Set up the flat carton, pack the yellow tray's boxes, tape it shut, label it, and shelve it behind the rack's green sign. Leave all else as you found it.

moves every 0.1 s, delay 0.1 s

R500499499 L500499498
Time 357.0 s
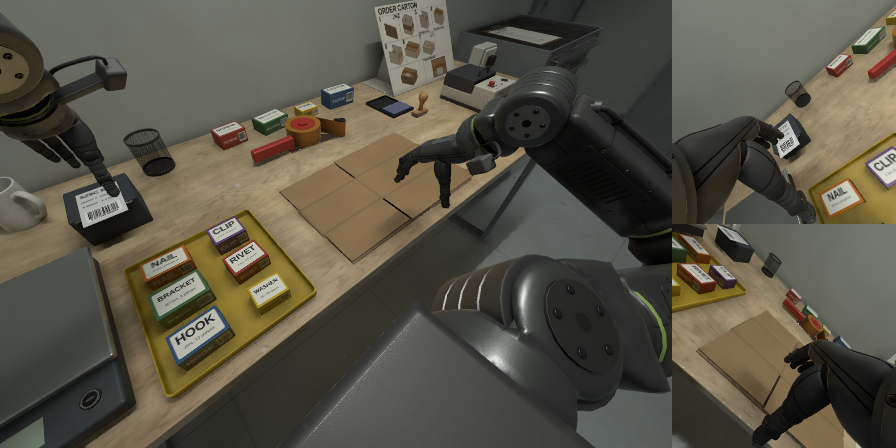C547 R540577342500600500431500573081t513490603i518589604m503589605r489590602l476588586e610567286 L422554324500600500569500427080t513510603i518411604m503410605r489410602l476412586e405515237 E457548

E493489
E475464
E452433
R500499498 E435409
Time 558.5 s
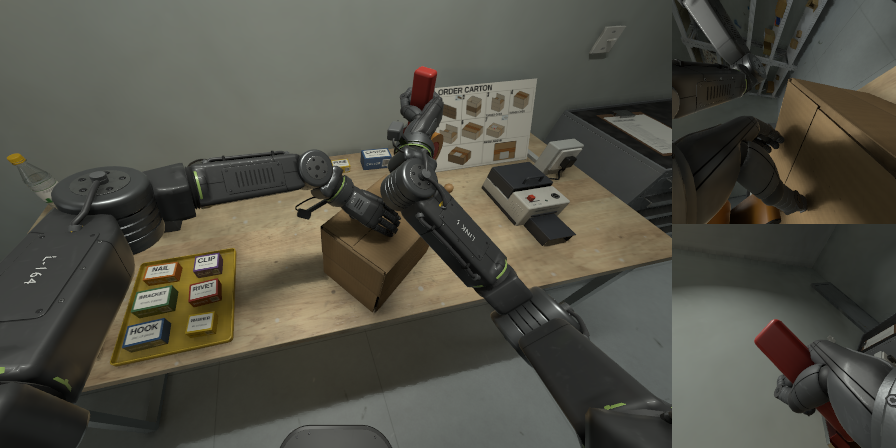C548 R535552379463486592589468531000t518544592i518532571m504527569r493520565l485525576e579602288 L524612350541582540426504567070t508500604i515417605m503419605r489418603l477418589e431560309 E500549

L500501501
L498496502
L496492505
L491489508500498500500
L483490513498495499500t501501500
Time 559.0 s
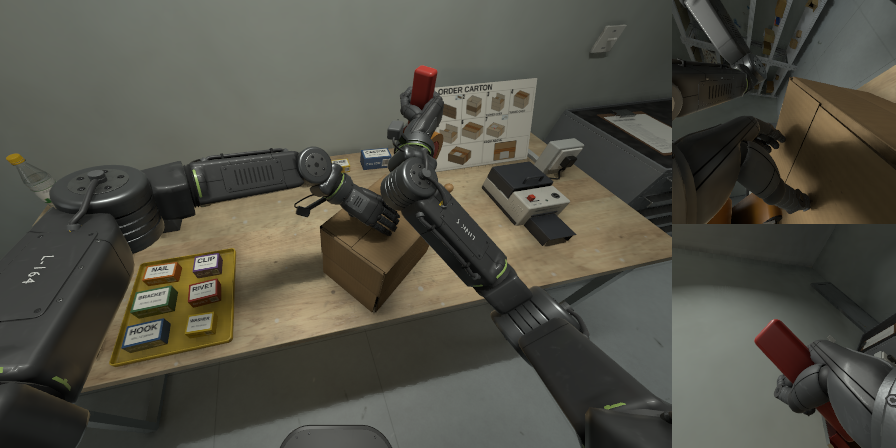C548 R535552379463487592589468531000t518544592i518532571m504527569r493520565l486525576e579602287 L523611351540582540425504567070t513501604i518418606m503419605r489418603l477418589e430560308 E500549

L474494519496491499500t500502500m500499500e489498497
L466498526494488498500
L461500532493487498500
L461501531493487498500
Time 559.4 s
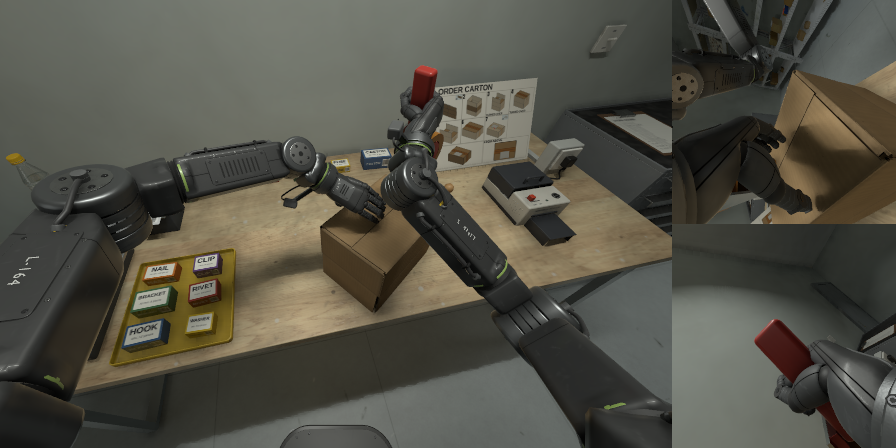C548 R535551379463487592589468531000t518544592i518532571m504527569r493520565l486525576e579602287 L513609359537584540419509557072t513503604i518419606m503418605r489418603l477418589e426560307 E500549

L464501527494487498500
R500499498 L473502519495490499500
L482503513497493499500
L490507507e503503500
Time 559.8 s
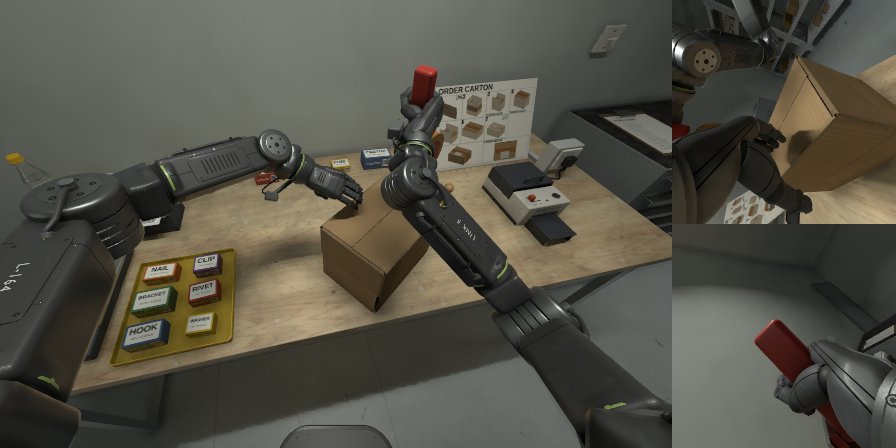C548 R535551378463487592589468531000t518544592i518532571m504527569r493520565l486525576e579602287 L503610367534586539412514546072t513503604i518419606m503418605r489418603l477418589e423562306 E500549

L494511503
L497512500
L498511499
hold
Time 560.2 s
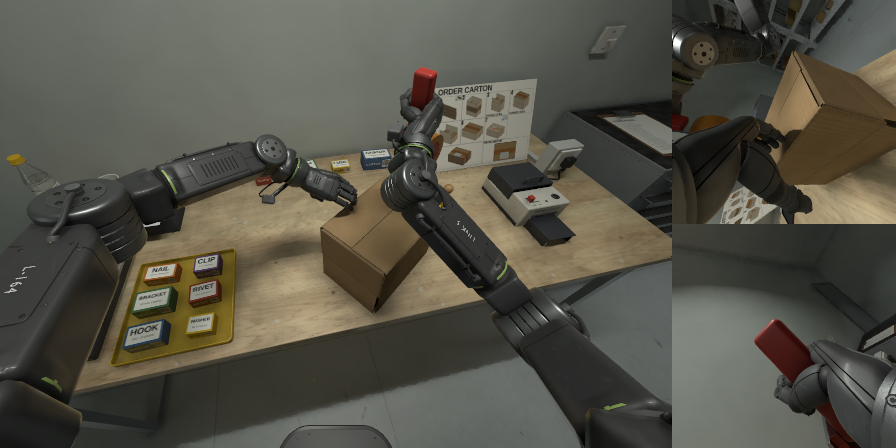C548 R535552378463487592589468531000t518544592i518532571m504527569r493520565l486525576e579602287 L501614368534586539412515545073t513503604i516417605m503418605r489418603l477418589e424564306 E500549

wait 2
Li503504501
Li503505501
hold
R498499497501500499500 Li503506501
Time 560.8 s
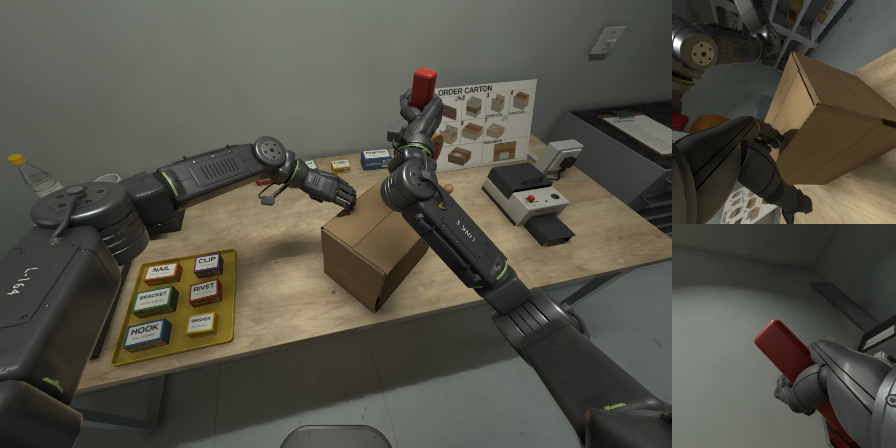C548 R535552379463487592589467531000t518544592i518532571m504527569r493520565l486525576e579602287 L501614369535586538412516545074t513503604i516415605m503418605r489418603l477418589e424564306 E500549

R494499493502500498500 Li504507501
R489499487503500497500e499503499
R484500481504500496500 Li504508501
R480500476505500495500 Li504508502
